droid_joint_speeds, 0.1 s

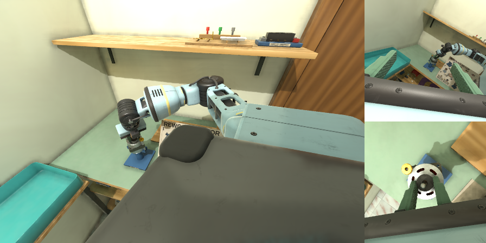R joints 95 60 -93 107 -118 77 78, 507 -353 173, 33 -16 -93, -45 -89 0, 32. L joints 3 42 64 137 -56 75 -7, 274 349 470, 62 -78 -6, -75 -62 21, 110. Torso joints 496. Base. Head -61 39. Camera 83 -75 633, 38 -68 -63, -87 -49 0

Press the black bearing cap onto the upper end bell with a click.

[0.00, 0.00, 0.00, 0.00, 0.00, 0.00, 0.00, 0.58, 0.00, 0.00, 0.00, 0.00, 0.00, 0.00, 0.00, 0.00, 0.000, 0.000, 0.000, 0.00, 0.00, 0.00]
